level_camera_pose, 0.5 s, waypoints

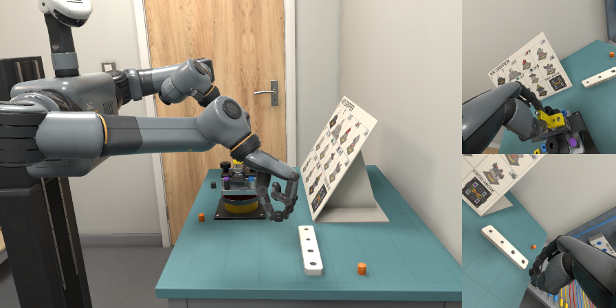R 78 337 708, -1 98 -18, 100 0 -8, 3, tips 17 33 123, 25 59 125, 6 45 64, -14 43 56. L 2 272 1011, 3 100 0, -98 3 -20, 3, tips 17 -33 123, 25 -61 124, 6 -45 63, -14 -43 57. Base. Camera 467, -2 28 96, 100 6 0
R519584427499598482600500492003t500500500i500500500m500500500r500500500 L500568503503600500402503480003t500500500i500500500m500500500r500500500 B500500500

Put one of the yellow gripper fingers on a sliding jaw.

R519584427499598482600500492000t506520493i498480492 L500571503503600500402503480000t503483494i498517493
